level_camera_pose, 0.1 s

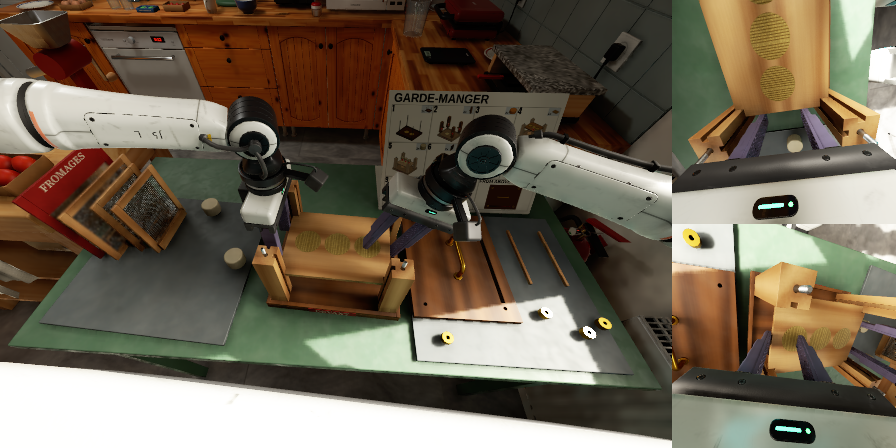R 91 427 271, -35 93 5, -93 -36 10, 48. L -116 439 293, -4 100 1, -11 0 -99, 61. Base. Head 6 53. Camera 544, 0 80 61, 100 0 0
R523607318465593505407464510048 L471610323496600501489500401061 B500500500 E500500

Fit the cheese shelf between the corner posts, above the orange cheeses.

R521607318462592505408462509047 L473610323498600501490501401061
